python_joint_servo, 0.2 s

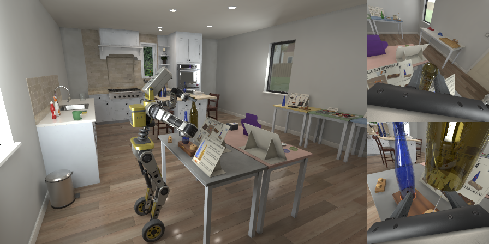R joints 61 60 -105 131 -36 -34 -101, 399 -69 217, 69 67 -28, 72 -62 31, 78. L joints 81 13 -54 121 38 -85 -129, 434 -85 517, 72 -60 -34, -64 -77 0, 28. Torso joints 449. Base. Camera -366 -1578 777, 40 88 -26, 91 -42 0
right.servo_j([1.070, 1.048, -1.833, 2.295, -0.631, -0.596, -1.758])
right.gripper.move(0.078)
left.servo_j([1.407, 0.222, -0.943, 2.118, 0.672, -1.477, -2.248])
left.gripper.move(0.028)
torso.move(0.449)
base.move(0.000, 0.000, 0.000)

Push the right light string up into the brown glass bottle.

right.servo_j([1.121, 1.078, -1.874, 2.303, -0.602, -0.557, -1.848])
left.servo_j([1.412, 0.220, -0.940, 2.119, 0.675, -1.481, -2.248])
left.gripper.move(0.001)
